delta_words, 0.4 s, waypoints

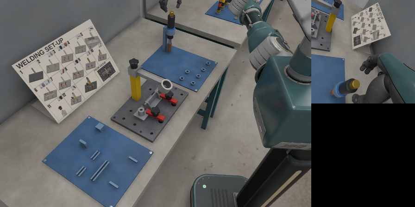R 83 582 1138, 0 100 0, -89 0 -46, 56, tips 15 11 124, 24 82 125, 6 83 125, -10 40 66, -21 40 59. Base. Camera 860, 0 76 65, 100 -1 0

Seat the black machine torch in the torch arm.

R right 2 down 69 away 2 tipaway 0 open 1t500500500i500500500m500500500r500500499l500500499 B500500500
